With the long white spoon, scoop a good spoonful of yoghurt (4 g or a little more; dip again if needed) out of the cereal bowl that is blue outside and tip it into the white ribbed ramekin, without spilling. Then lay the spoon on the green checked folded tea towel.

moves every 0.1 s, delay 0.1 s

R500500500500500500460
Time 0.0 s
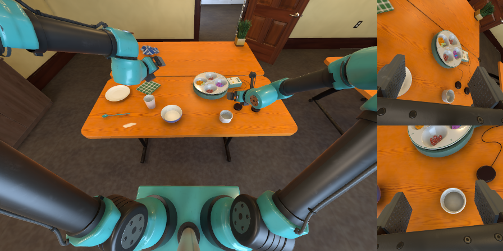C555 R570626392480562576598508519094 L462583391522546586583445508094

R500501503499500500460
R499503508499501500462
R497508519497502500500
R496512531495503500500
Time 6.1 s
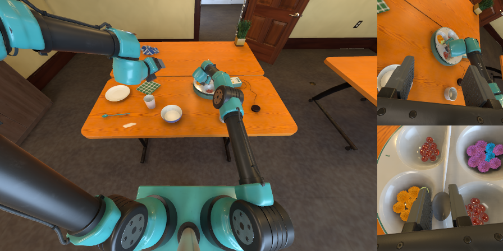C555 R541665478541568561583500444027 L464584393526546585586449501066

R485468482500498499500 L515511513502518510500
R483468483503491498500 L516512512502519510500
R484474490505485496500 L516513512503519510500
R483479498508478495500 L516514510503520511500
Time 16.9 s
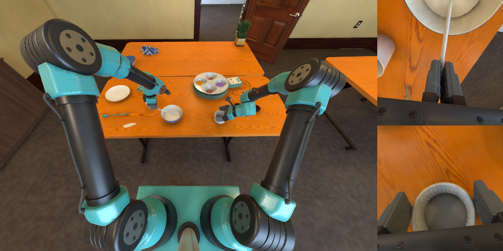C555 R552675397424557530537500593090 L446654394497600500513500401006

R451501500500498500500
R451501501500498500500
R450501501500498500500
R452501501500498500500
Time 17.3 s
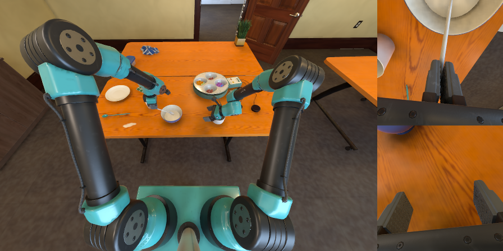C555 R530676397423558527534500594091 L446654394497600500513500401006

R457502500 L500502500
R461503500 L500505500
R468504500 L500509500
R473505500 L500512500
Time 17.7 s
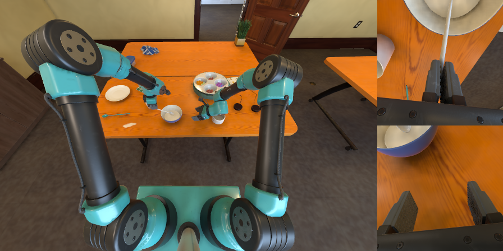C555 R511677398423558526532500595070 L446655394497600500513500401006

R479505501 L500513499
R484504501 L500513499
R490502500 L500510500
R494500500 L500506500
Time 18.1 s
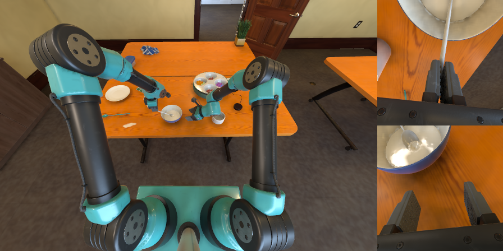C555 R501679398423558526532500595066 L446660394497600500513500401006

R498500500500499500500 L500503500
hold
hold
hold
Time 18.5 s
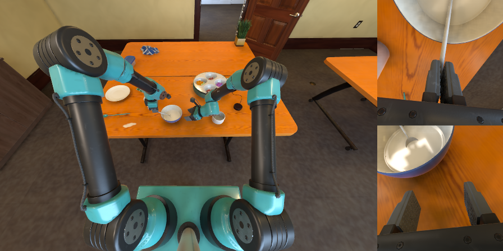C555 R500679398422558526531500595066 L446662394497600500513500401006

R501495499500500500528
R503489499
R507478498
R514471497
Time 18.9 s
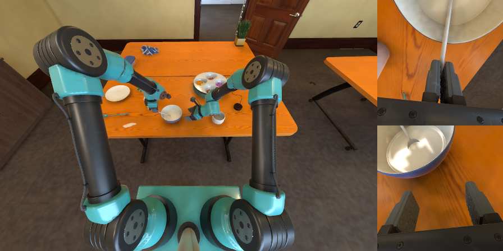C555 R500676398422558526531500595075 L446662394497600500513500401006

R526473496500501500500
R537482495
R549490495
R556497494500501500500
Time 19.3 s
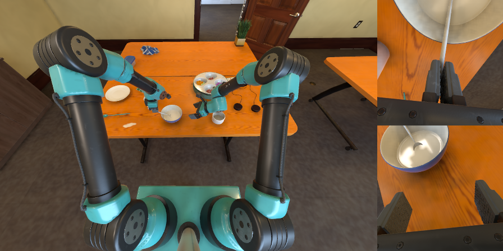C555 R511666396423558526532500595094 L446662394497600500513500401006

R560500494
R559500495500501500500
R559501495
R560501495500501500500
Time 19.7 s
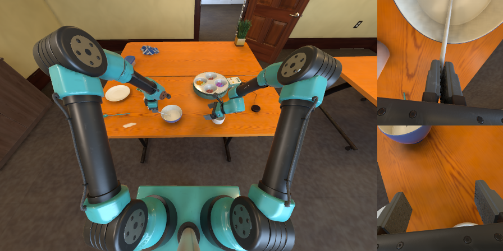C555 R536665393423557527534500594094 L446662394497600500513500401006

R554504495
R547508495
R533515496
R520520497
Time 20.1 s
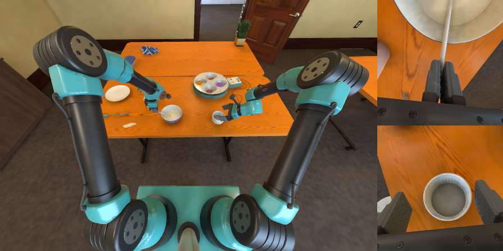C555 R560667391423557528534500594094 L446662394497600500513500401006

R510517498
R504511499500501500500
R501505500
hold
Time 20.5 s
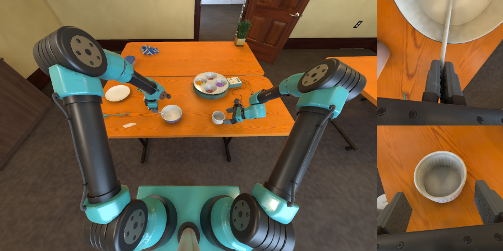C555 R565673390423557528535500594094 L446662394497600500513500401006

R500500500
hold
R499501500
R497503501
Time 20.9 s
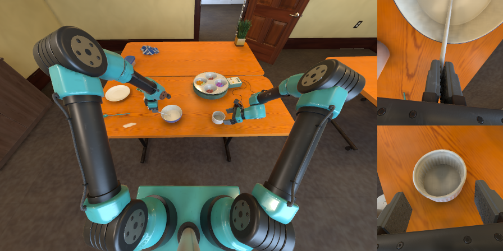C555 R565674390423557529535500594094 L446662394497600500513500401006

R493505503
R488509505
R483512506
R483510506
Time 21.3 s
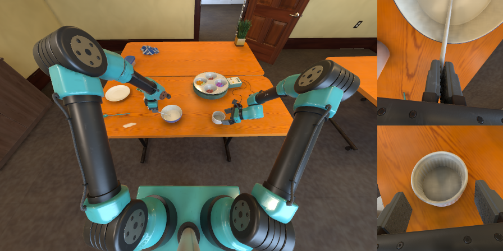C555 R563676391423557529535500594094 L446662394497600500513500401006

R485506506
R487503505
R487501505
R490500503
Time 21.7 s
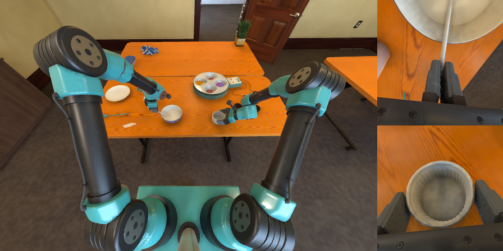C555 R556679394423557529535500594094 L447662394497600500513500401006

R494500502
R497500501
hold
hold
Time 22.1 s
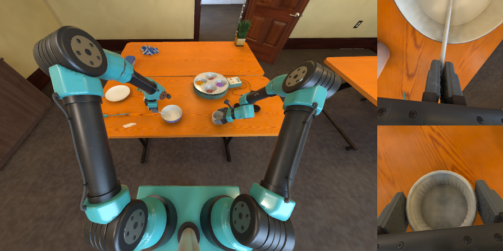C555 R553679395423557529535500594094 L446662394497600500513500401006

hold
R500500500500500500460
R500500500500500500460
R500500500500500500460
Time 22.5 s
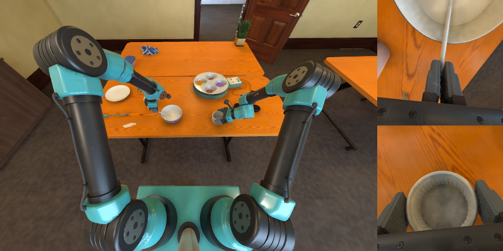C555 R553679395423557529535500594090 L446662394497600500513500401006

R500500500500500500490
R500500500500500500490
R500500500500500500490
hold
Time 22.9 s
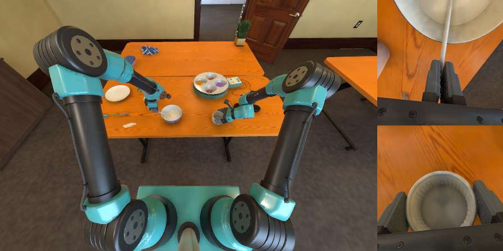C555 R553679395423557529535500594089 L446662394497600500513500401006

hold
hold
hold
R499497500
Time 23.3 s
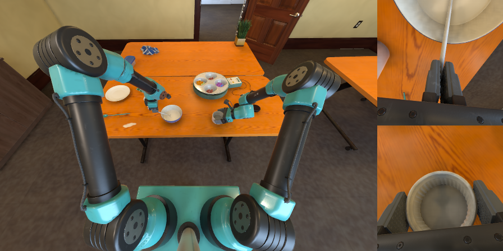C555 R553679395423557529535500594089 L446662394497600500513500401006

R498495500
R498493500
R498493500
R499494500
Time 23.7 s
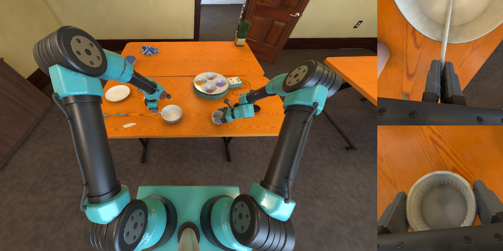C555 R552678395423557529535500594089 L446662394497600500513500401006

hold
hold
hold
R497500500
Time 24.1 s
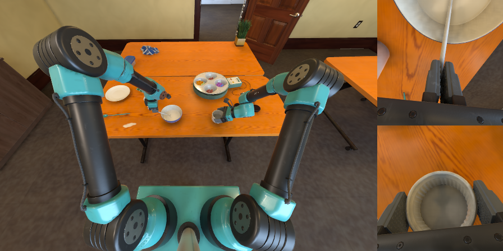C555 R552676395423557529535500594089 L446662394497600500513500401006

R492500500
R484500501500499500500
R478500502
R471500502
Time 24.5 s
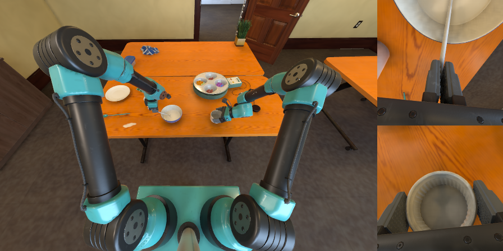C555 R548677395423557528535500594089 L446662394497600500513500401006

R467500501500499500500
R464500502
R464500502500499500500
R464499502
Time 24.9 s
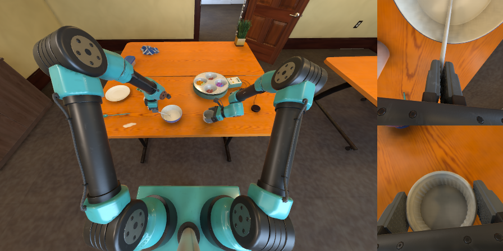C555 R534677396423557527534500594089 L446662394497600500513500401006

R464499502500499500500
R465500502
R466500502
R468501502
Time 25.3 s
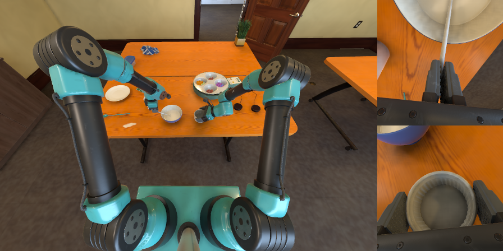C555 R518677397423558526532500595089 L446662394497600500513500401006

R469503501500499500500
R474504501
R478503501
R483503501
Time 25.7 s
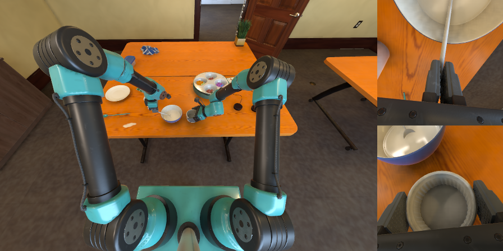C555 R505678398422558526531500595089 L447662394497600500513500401006

R487502501
R493501501
R496500500
R498500500
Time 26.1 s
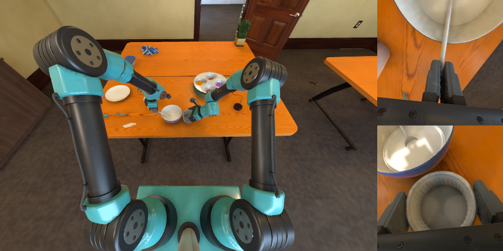C555 R499679398422558526531500595089 L446662394497600500513500401006

hold
hold
hold
L500488500
